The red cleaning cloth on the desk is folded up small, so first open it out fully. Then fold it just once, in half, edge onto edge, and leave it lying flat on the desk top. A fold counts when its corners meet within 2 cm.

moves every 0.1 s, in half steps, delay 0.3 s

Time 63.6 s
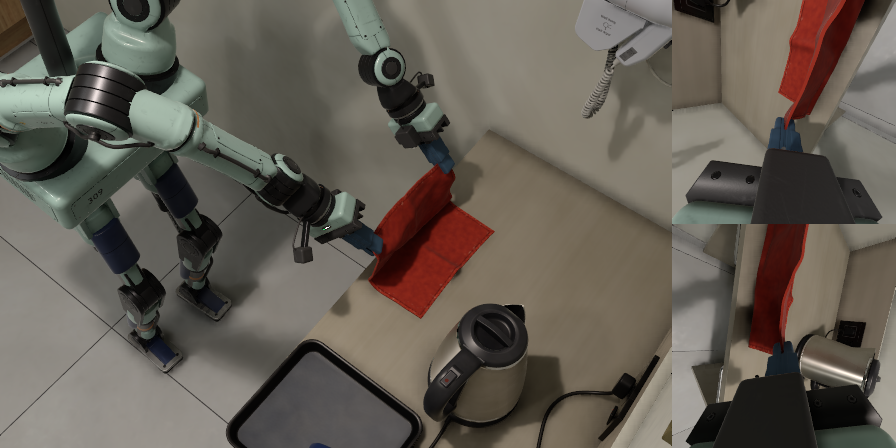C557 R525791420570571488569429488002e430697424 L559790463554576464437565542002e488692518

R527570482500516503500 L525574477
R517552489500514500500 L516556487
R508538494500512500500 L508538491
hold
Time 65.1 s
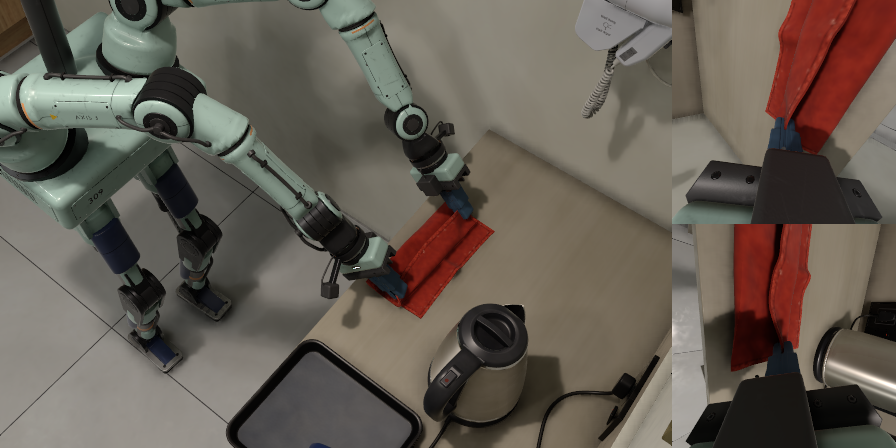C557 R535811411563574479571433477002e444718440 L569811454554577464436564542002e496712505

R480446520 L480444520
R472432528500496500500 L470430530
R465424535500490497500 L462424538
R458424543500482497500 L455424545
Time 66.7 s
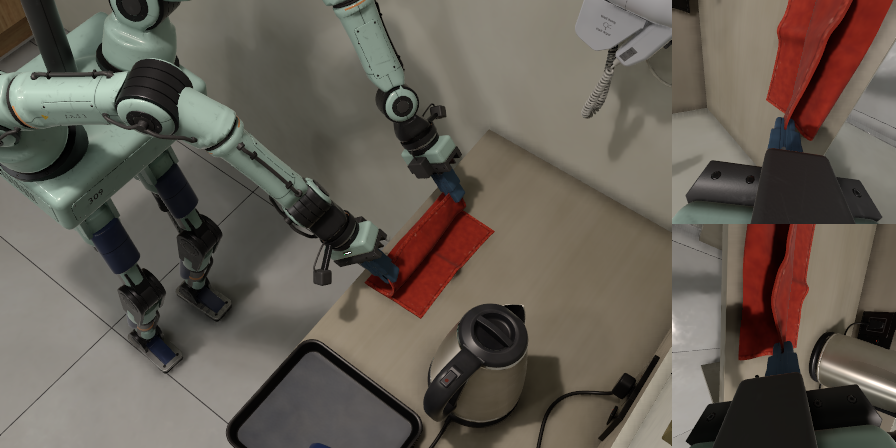C557 R532806416565574483572433481002e440710436 L564805459553577464436564542002e494704512

L501508499
R500504500500502500500
hold
hold
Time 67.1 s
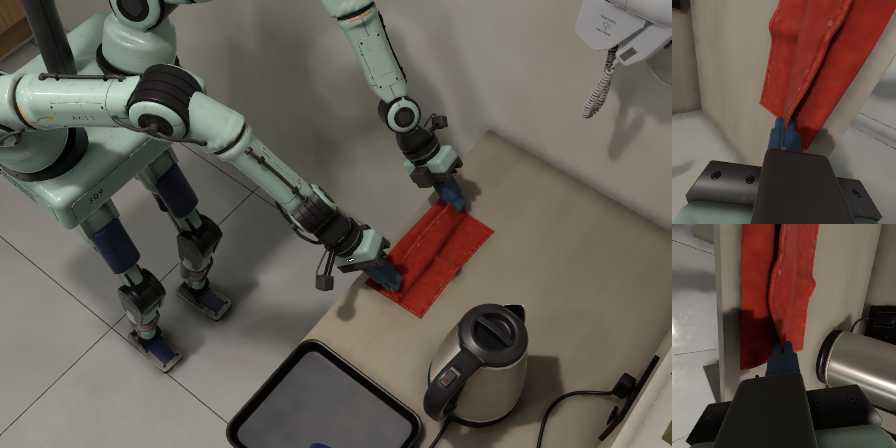C557 R533811415564574479571433477002e443715439 L566811458553577464436564542002e496710511

R500500500
R501500499
R506500494 L508500494
R513500490 L516500487
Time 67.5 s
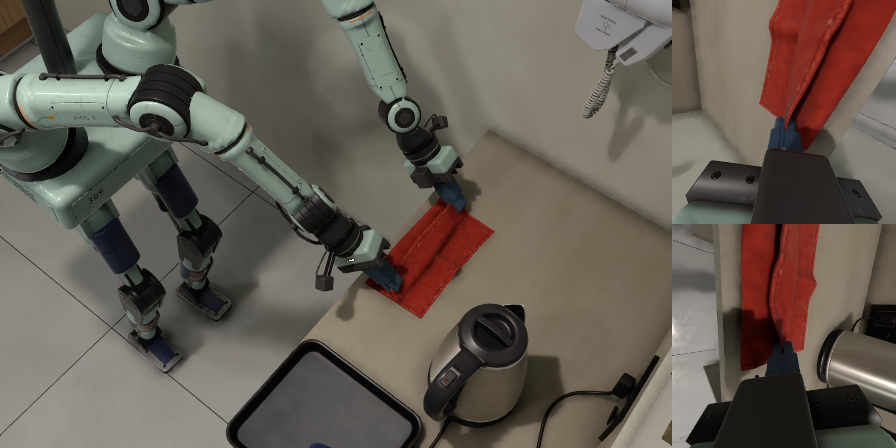C557 R533812415564574479570433477002e443716439 L566811458554577464436564542002e496710511

R513500490 L517500486
hold
hold
hold
hold
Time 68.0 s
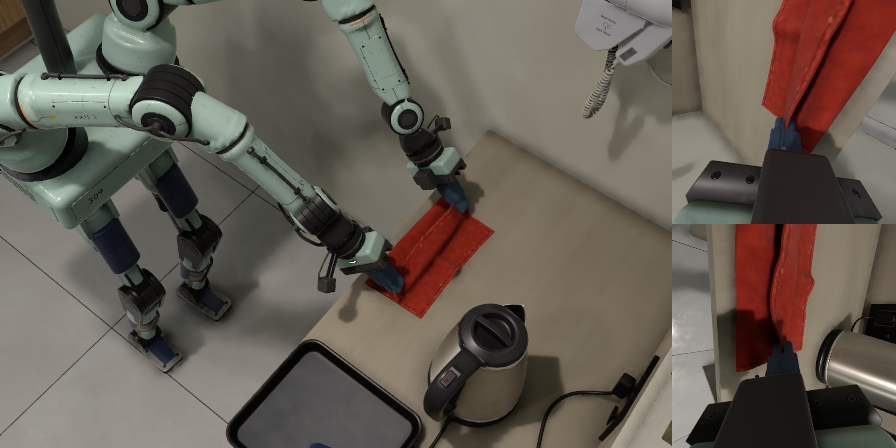C557 R534812414564574479570433477002e444717440 L567811457554577464436564542002e496711509

R500500500500500500522 L500500500500500500522
hold
hold
hold
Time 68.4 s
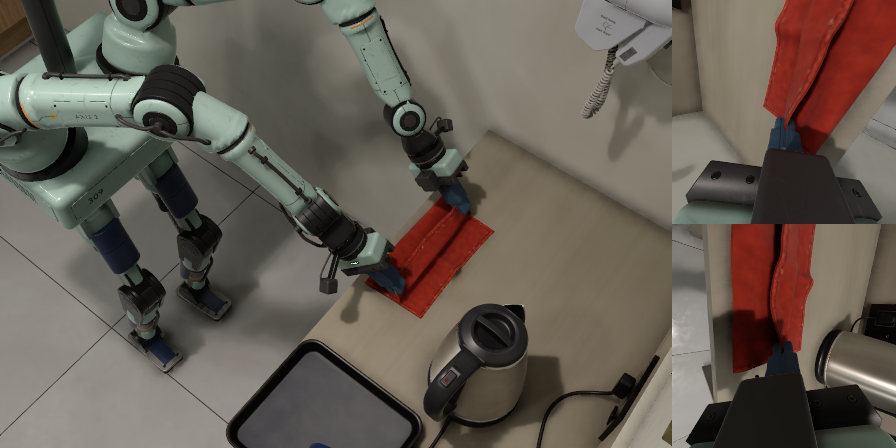C557 R535812414564574479570433477002e444717441 L568811456553577464436564542007e496711508

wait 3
R503496497 L503496497
R506490494 L507490496
R510476493 L511476491
R511462491 L513462490
R507446493 L508446494
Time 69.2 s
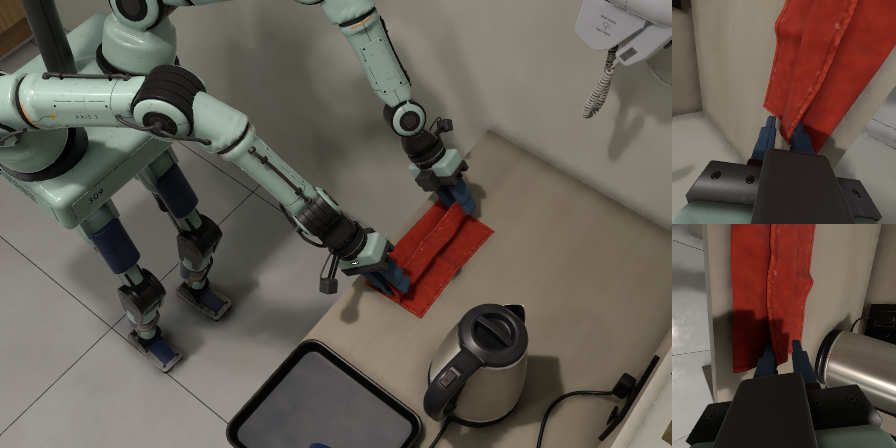C557 R535812414564574479570433477024e444717441 L568811456553577464436564542024e496711508

R501432496 L503432500
R482420499 L494422520
R465416504 L489416534
R458424503 L486424540
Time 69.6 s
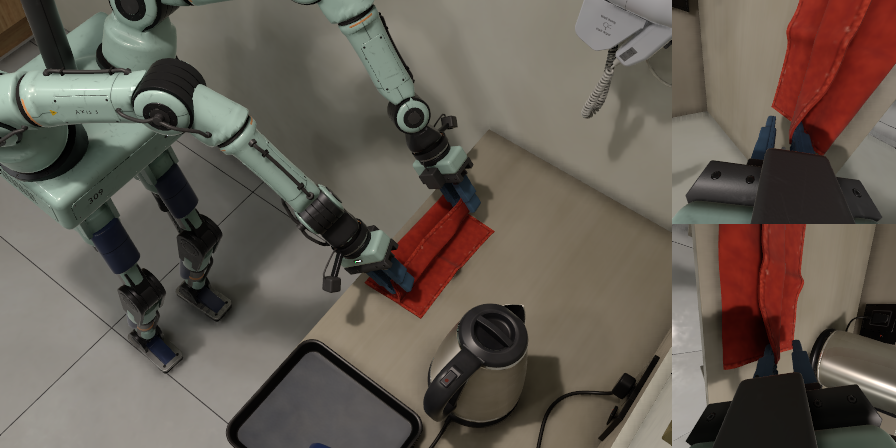C557 R536807413564574479570433477024e444716443 L570807455553577464436564542024e494708505

R462442507 L485440535
R473464504 L489464523
hold
hold
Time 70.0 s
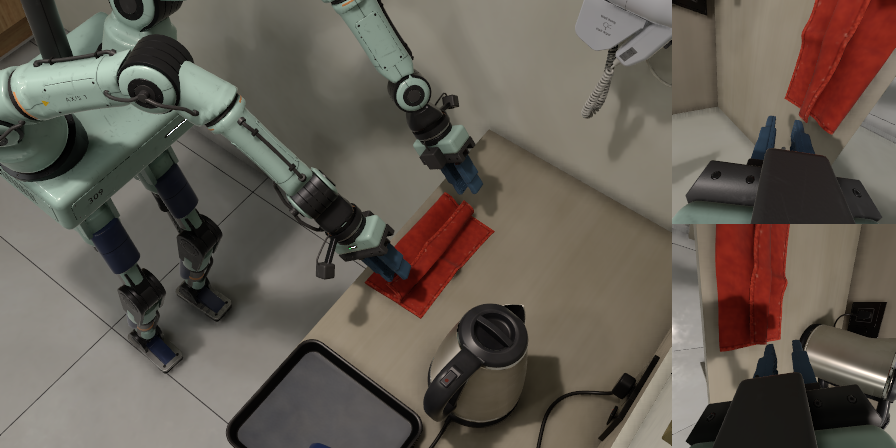C557 R533795413564574479570433477024e440704444 L569795459554576464436564542024e490698507

L501498501
hold
hold
R490494504500500500540 L493494510500500500540
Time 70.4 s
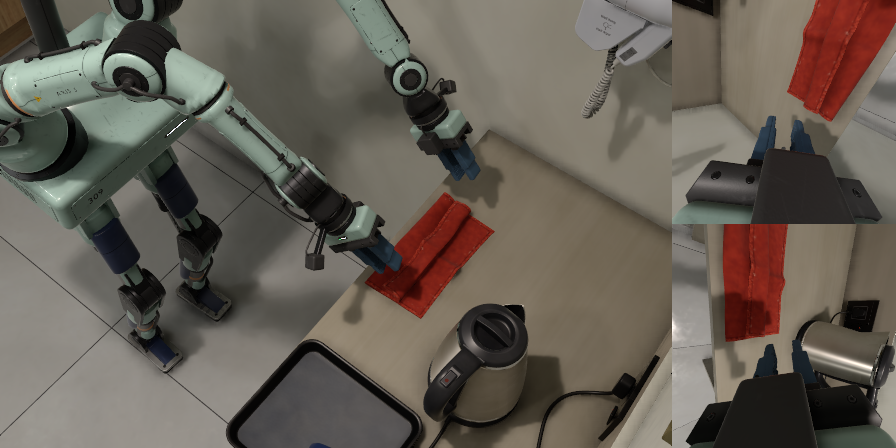C557 R529790413564574479570433477024e437699444 L567790461553577464436564542024e488694509

R476486510500500500540 L483486520500500500540
R452472523500500500540 L466472543500500500540
R431460533500500500534 L452462560500500500540
R417452541 L442452572
R412450543 L439450575
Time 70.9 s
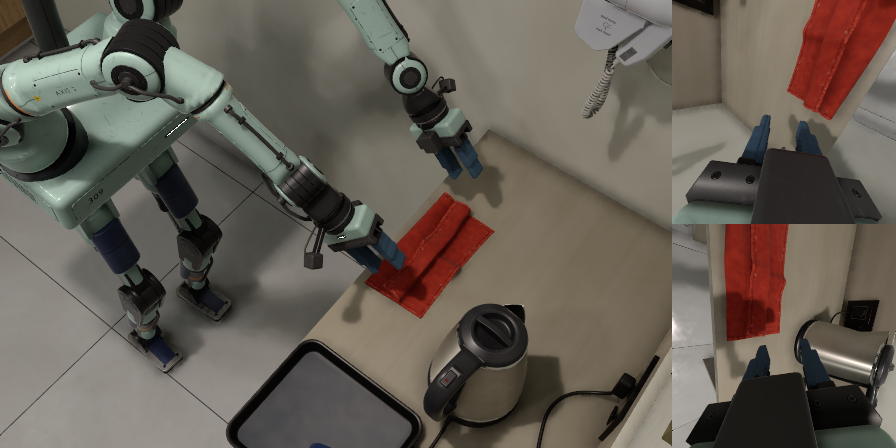C557 R528790414564574479570433477060e436697443 L567790462553577464436564542054e488693511

R422458536 L447456565
R441468526 L459468550
R463482517 L476482530
L487492516
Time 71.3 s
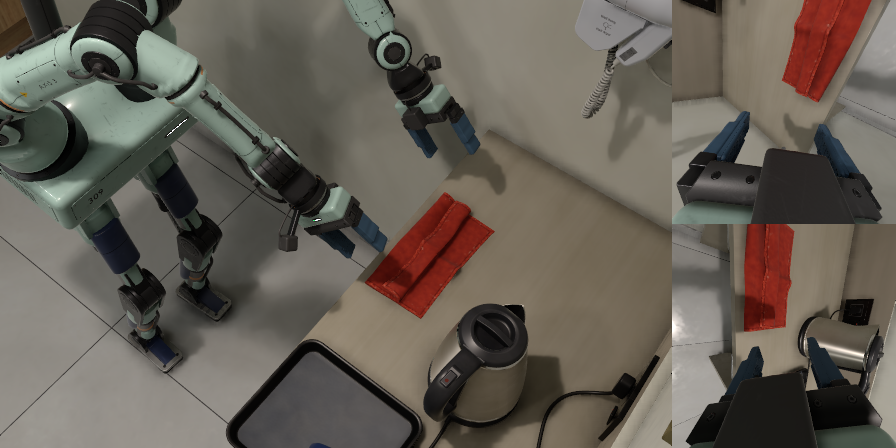C557 R517783419564574479570433477075e428686441 L559783472554576464436564542094e483685521

hold
hold
hold
hold
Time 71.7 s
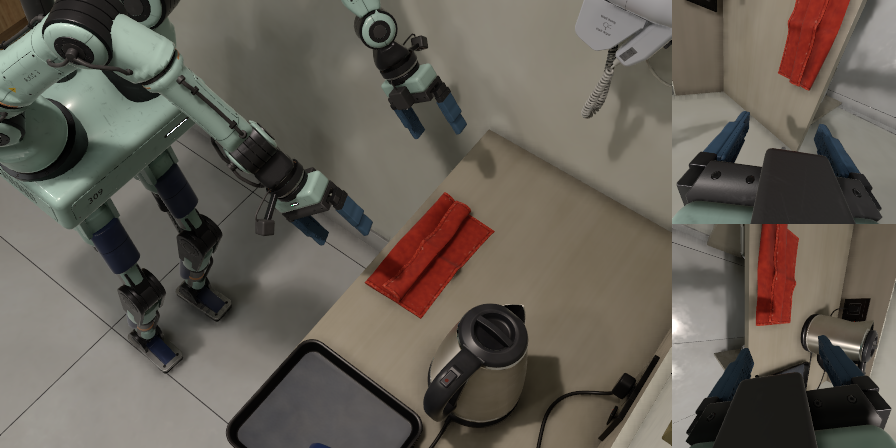C557 R510779422564574479570433477094e423680441 L554779478554576464436564542094e479680528

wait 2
R517504500 L507506484
R537512500500502500500 L511512466
R571528497500504500500 L522528432500502500500
R599542497 L532540405
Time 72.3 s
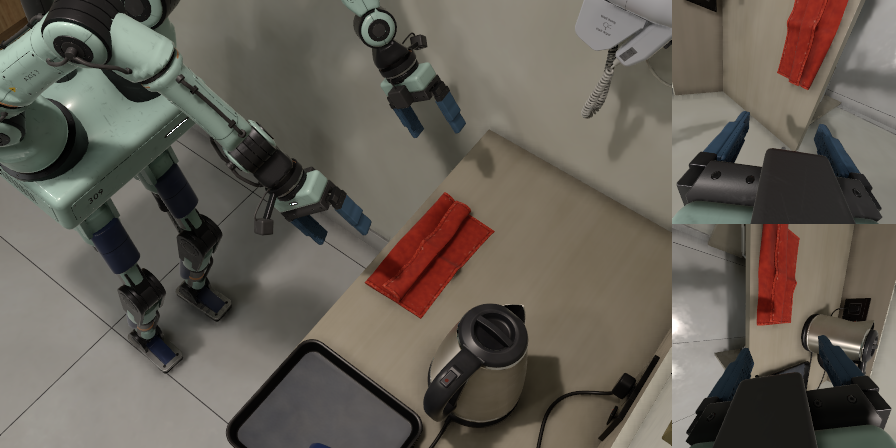C557 R510779422564574479570433477094e423680441 L554779479553577464436564542094e479680528

R619550494500506500500 L539552387
R626554495500506500500 L541556380501504499500
R617554495500506500500e578644592 L538558388
R605554497499506499500e563646570 L535558402
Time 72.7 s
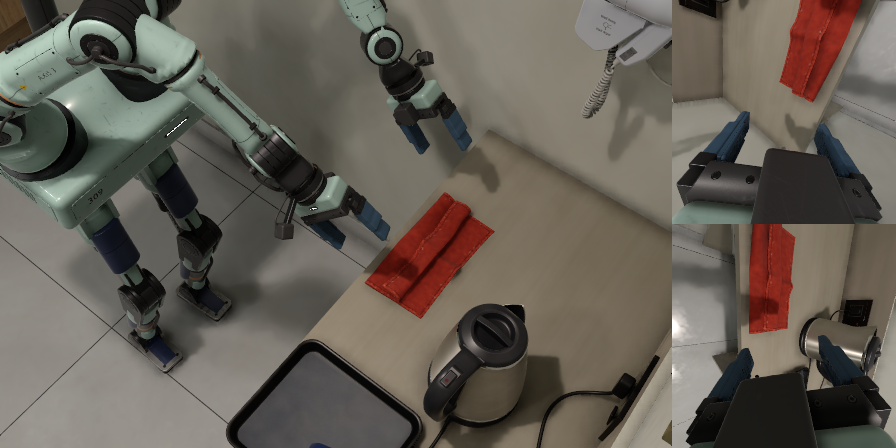C557 R518782422563574478570433476094e429686446 L556782471553577464436564542094e482683521

R583554495e547634541 L532556422499504499500
R564554493499504499500 L529556442
R544560490 L525560460
R530560490 L520560474
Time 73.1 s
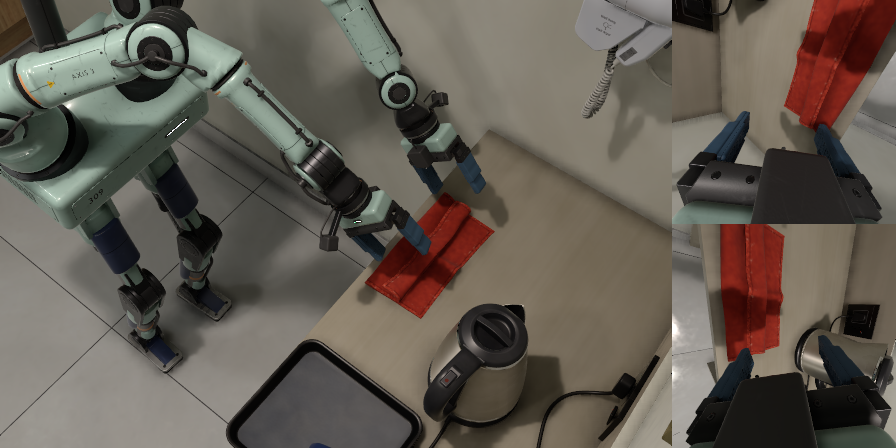C557 R537792420562575476569433473094e442706460 L563792452553577464437564544094e486693505

R521554487 L517554483500500500500
R518544484 L517544486
R520528483 L518530487
R523514483 L521516484
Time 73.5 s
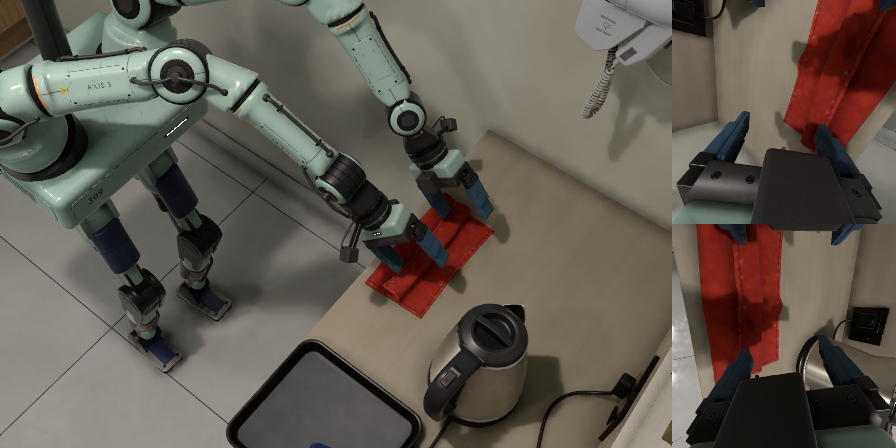C557 R544800419562574475569433472094e446723462 L567801446552576462438565544094e490703498

R525506480 L524506482
R527500479 L527500479
R530500476 L528500477
R528500477 L530500476
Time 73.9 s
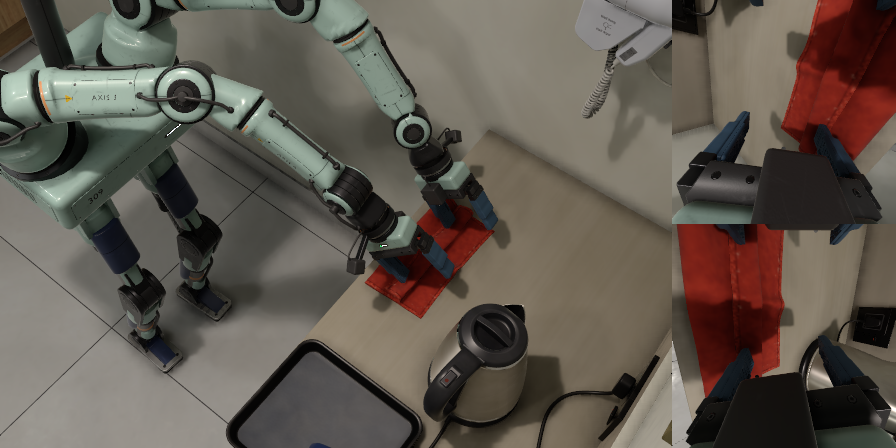C557 R547805417562574474569433472094e447731458 L570806444552577463438564544094e492710496

R524500482 L525500480e494528466
R517502486 L518500484
L511498489
hold
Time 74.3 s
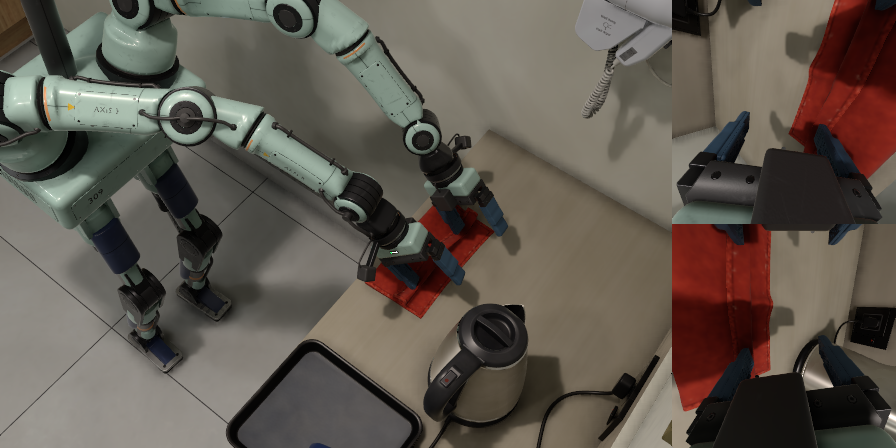C557 R552805413562574474569433472094e448738452 L574806440552577463438564544094e491714491

hold
L500500500
hold
hold
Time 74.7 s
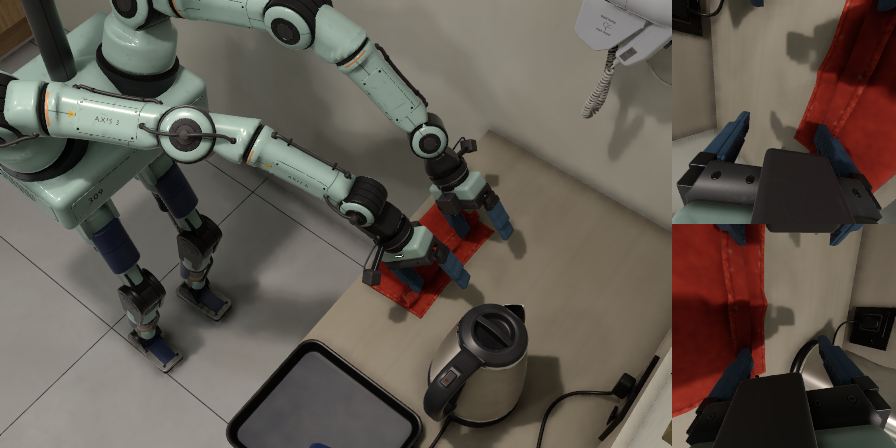C557 R553805412562574475569433472094e447743447 L576805439552577463438564544094e491717488

hold
R504498499 L503496500
R506492497 L506492497
R507478496 L507478496
R506462494 L504462496
R496440496 L500442503
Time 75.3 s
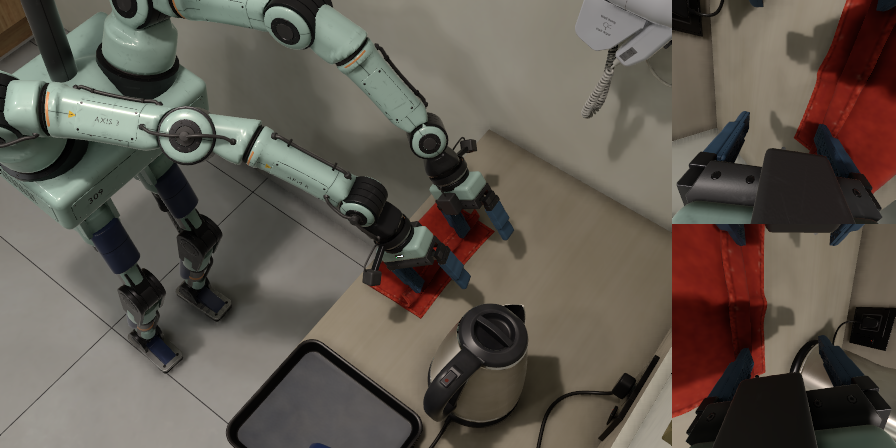C557 R554805412562574475569433472094e447744447 L576805439552576463438564544094e491717488

R486426500 L494426514
R472416506 L487418527
R451420513e492366576 L478420545
R429428520 L468428564
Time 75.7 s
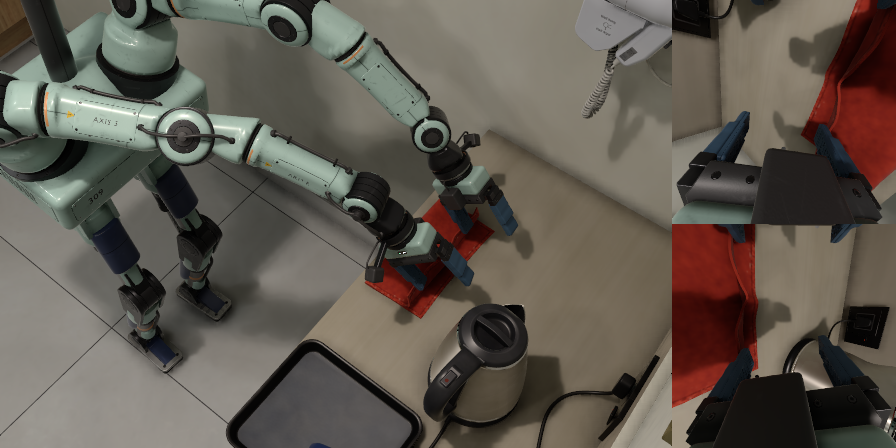C557 R554799411562574474569433472094e447742445 L577800438553576463438565544094e489714487

R411442527 L459440578
R395456532501502501500 L449454591
R381468537 L440464603
R370478543 L431472612
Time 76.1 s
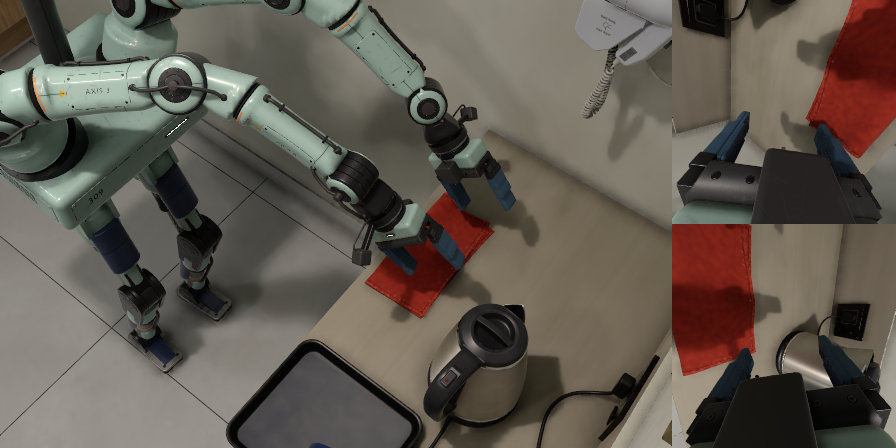C557 R549788412562574475568433472094e447723456 L574789444553576463438565544094e487702492

R362486546 L426478621
R366490547 L427484613
R388494539 L438490594
R421494529e447442437 L455494565
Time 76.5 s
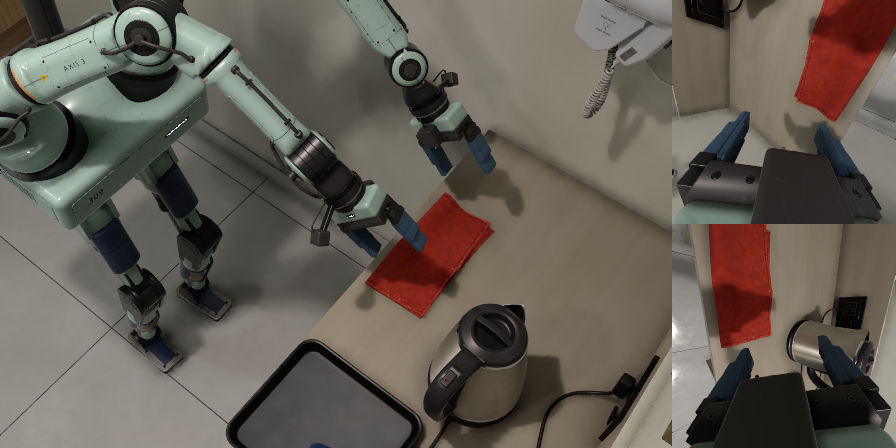C557 R530781417562574474568432471094e439700461 L565782461553576463438565544094e484689507

R455498514e470470459 L475498537
Re486488477
hold
R497502500500500500500 L500500503
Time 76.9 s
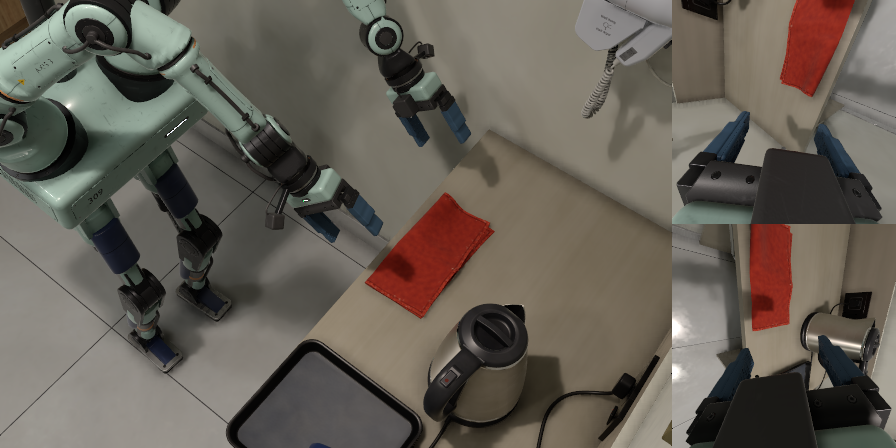C557 R514780424562574474568433471094e427683450 L555780475553576463438565544094e481683525

hold
hold
hold
hold
